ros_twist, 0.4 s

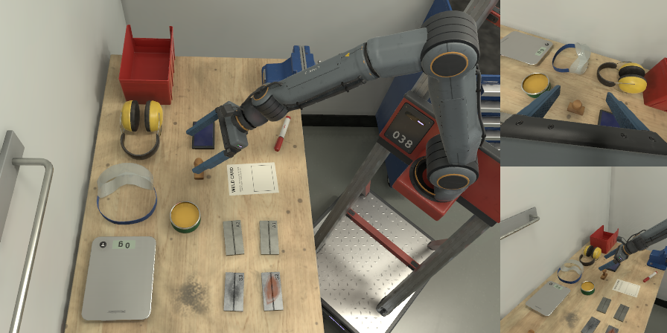R 486 -540 112, 58 -44 -69, -57 -82 3, 114. Camera 918 -22 1193, -40 -30 -86, -68 73 7

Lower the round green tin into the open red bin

twist: {linear: {x: 0.184, y: 0.143, z: -0.008}, angular: {x: 0.13, y: 0.19, z: 0.55}}
gripper: {position: 0.114}
